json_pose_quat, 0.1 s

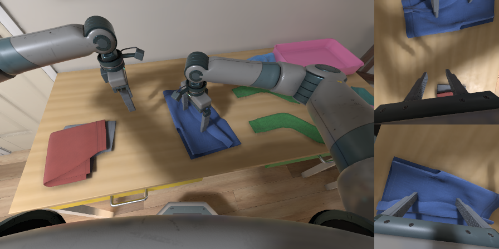R 533 -29 780, -1 0 -100, 84 54 -1, 126. L 548 222 869, 0 -1 -100, -94 -33 0, 60. Base. Head 0 57. Camera 126 1 1359, 54 0 -84, 0 -100 0
{"right": {"position": [0.533, -0.029, 0.780], "rotation": [0.002, -0.479, -0.878, 0.002], "gripper": 0.126}, "left": {"position": [0.548, 0.222, 0.869], "rotation": [0.002, 0.815, -0.579, 0.001], "gripper": 0.060}, "base": [0.000, 0.000, 0.000], "head": [0.001, 0.994]}

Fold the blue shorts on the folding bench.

{"right": {"position": [0.540, -0.039, 0.780]}, "left": {"position": [0.548, 0.223, 0.869]}}
